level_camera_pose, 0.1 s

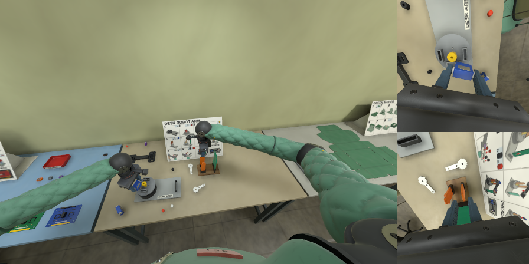R 29 679 517, 0 100 0, -10 0 99, 24. L -332 699 322, 0 100 0, -23 0 -97, 47. Base. Camera 843, 0 69 72, 100 0 0
R507670379500600500490500599024 L417675331500600500477500403047 B500500500

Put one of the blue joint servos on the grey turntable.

L415676335500600500500500400037
